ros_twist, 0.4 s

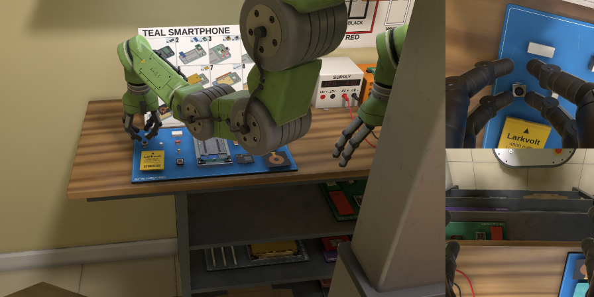R 238 -80 139, 0 0 -100, 0 100 0, 126, tips 18 -74 147, 18 74 147, -18 74 147, -18 -74 147. L 562 432 47, 17 2 -99, 15 -99 0, 11, tips 18 14 147, 18 -13 147, -18 -13 146, -18 13 146. Camera -478 405 691, 81 -16 -56, -18 -98 2

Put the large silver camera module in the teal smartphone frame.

right_twist: {linear: {x: 0.000, y: 0.000, z: 0.000}, angular: {x: 0.00, y: 0.00, z: 0.00}}
right_gripper: {position: 0.126}
right_thumb: {thumb_x: 0.000, thumb_y: 0.000, thumb_z: 0.000}
right_index: {index_x: 0.000, index_y: 0.000, index_z: 0.000}
right_middle: {middle_x: 0.000, middle_y: 0.000, middle_z: 0.000}
right_ring: {ring_x: 0.000, ring_y: 0.000, ring_z: 0.000}
left_twist: {linear: {x: -0.001, y: 0.000, z: -0.019}, angular: {x: 0.00, y: 0.00, z: 0.00}}
left_gripper: {position: 0.011}
left_thumb: {thumb_x: 0.000, thumb_y: 0.000, thumb_z: 0.000}
left_index: {index_x: 0.000, index_y: 0.000, index_z: 0.000}
left_middle: {middle_x: 0.000, middle_y: 0.000, middle_z: 0.000}
left_ring: {ring_x: 0.000, ring_y: 0.000, ring_z: 0.000}
